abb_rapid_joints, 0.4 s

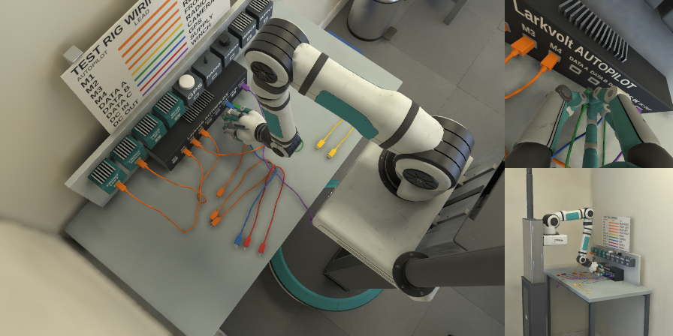R joints -7 74 120 6 -71 112, 557 35 904, 83 0 -55, -19 -94 -28, 6, tips 0 -9 142, 8 -3 142, 6 7 142, -3 14 144, -12 -11 144. Torso joints 918. Base. Camera 192 420 2126, 16 -24 -96, -79 -61 2
MoveAbsJ [-6.8,74.0,120.3,6.2,-70.7,111.6], vmax, fine, tool0;
g_MoveTo 5.5;
Set_thumb [0.0,-9.0,142.0];
Set_index [8.3,-2.7,141.6];
Set_middle [5.5,7.3,142.2];
Set_ring [-3.0,13.8,143.7];
Set_little [-11.8,-10.9,143.9];
Set_torso [918.1];
Set_base [0.0,0.0,0.0];

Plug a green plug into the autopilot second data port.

MoveAbsJ [-7.8,74.3,119.5,8.4,-70.8,111.9], vmax, fine, tool0;
g_MoveTo 0.0;
Set_thumb [0.0,3.0,133.9];
Set_index [-9.7,3.3,127.6];
Set_middle [-6.5,-8.7,127.2];
Set_ring [6.0,-9.2,126.7];
Set_little [9.1,5.1,127.1];
Set_base [0.2,0.0,0.0];
